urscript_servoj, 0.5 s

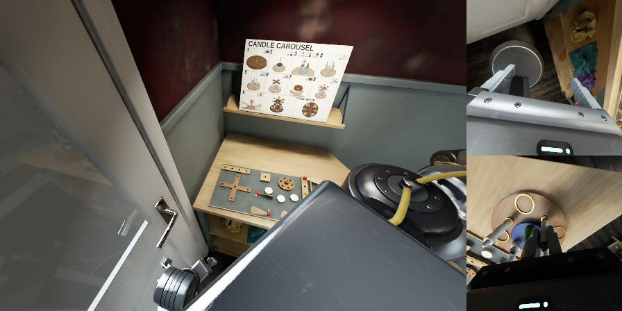R joints 85 126 -127 81 -50 9 -46, -44 -749 106, 0 0 -100, -100 -7 0, 15. L joints -5 5 -55 122 -1 -100 60, 253 -19 60, 13 -22 -97, 7 -97 23, 110. Torso joints 901. Base. Head -38 47. Camera 113 -50 748, 54 -42 -73, -62 -79 0
servoj([1.4850, 2.1915, -2.2172, 1.4146, -0.8675, 0.1538, -0.8113]) # right
rq_move(221) # right
servoj([-0.0861, 0.0838, -0.9554, 2.1287, -0.0089, -1.7512, 1.0529]) # left
rq_move(0) # left
set_torso([0.901])
set_base([0.000, 0.000, 0.0000])
set_head([-0.6645, 0.8138])

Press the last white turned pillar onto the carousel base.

servoj([1.5259, 2.1762, -2.2737, 1.3855, -0.8444, 0.1525, -0.8167]) # right
rq_move(255) # right
servoj([-0.0852, 0.0827, -0.9557, 2.1272, -0.0091, -1.7518, 1.0534]) # left
set_base([0.000, 0.000, -0.0003])
